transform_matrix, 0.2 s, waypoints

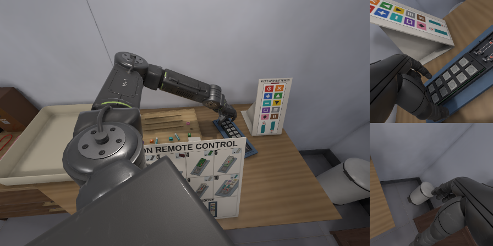R 506 -161 379, 0 0 -100, 100 0 0, 81, tips 13 -10 103, 18 89 104, 3 89 105, -11 90 102, -24 88 86. L 534 307 69, 0 0 -100, -96 28 0, 38, tips 12 -6 105, 12 -75 105, 5 -37 63, -8 -34 56, -18 -32 50. Base. Head 53 49. Camera 101 62 598, 39 52 -76, 80 -61 0
right matrix: 0.002 1.000 -0.003 0.506 1.000 -0.002 0.000 -0.161 0.000 -0.003 -1.000 0.379; gripper: 0.081; thumb: 0.013 -0.010 0.103; index: 0.018 0.089 0.104; middle: 0.003 0.089 0.105; ring: -0.011 0.090 0.102; little: -0.024 0.088 0.086
left matrix: -0.275 -0.961 0.002 0.534 -0.961 0.275 0.004 0.307 -0.005 -0.001 -1.000 0.069; gripper: 0.038; thumb: 0.012 -0.006 0.105; index: 0.012 -0.075 0.105; middle: 0.005 -0.037 0.063; ring: -0.008 -0.034 0.056; little: -0.018 -0.032 0.050
base: 0.000 0.000 0.000
head: 0.920 0.861

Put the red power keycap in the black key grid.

right matrix: 0.002 1.000 0.000 0.505 1.000 -0.002 0.000 -0.160 0.000 0.000 -1.000 0.380
left matrix: -0.265 -0.964 -0.001 0.469 -0.964 0.265 -0.004 0.329 0.004 0.000 -1.000 0.067; gripper: 0.021; thumb: 0.012 -0.019 0.105; index: 0.012 -0.062 0.105; ring: -0.008 -0.034 0.055
base: 0.000 0.000 0.001
